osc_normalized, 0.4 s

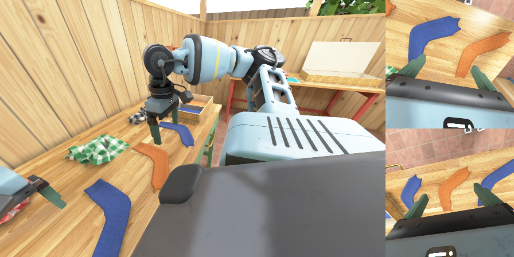R 361 -384 1024, 0 0 -100, 0 100 0, 110. L 476 -49 988, 0 0 -100, 0 100 0, 110. Base. Head -70 35. Camera 161 -82 1276, 28 -77 -57, -94 -34 0

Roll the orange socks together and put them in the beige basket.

[0.000, 0.000, 0.000, 0.000, 0.000, 0.000, -1.00, 0.000, 0.000, 0.000, 0.000, 0.000, 0.000, -1.00, -0.065, 0.241, 0.003, 0.000, 0.000]
